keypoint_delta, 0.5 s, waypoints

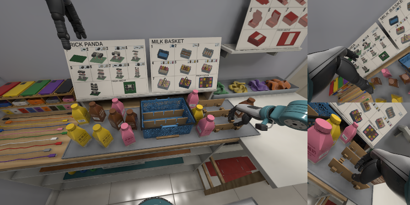R 398 420 305, -1 100 7, -12 -8 99, 19, tips 15 30 124, 21 63 125, 4 64 125. L -225 72 338, 0 100 0, 18 0 -98, 96, tips 15 12 123, 21 -106 124, 4 -106 125. Camera 514, 0 69 72, 100 0 0

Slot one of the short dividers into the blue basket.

R500537503502501496501500505t500499500i500500500m500500500 L500500500
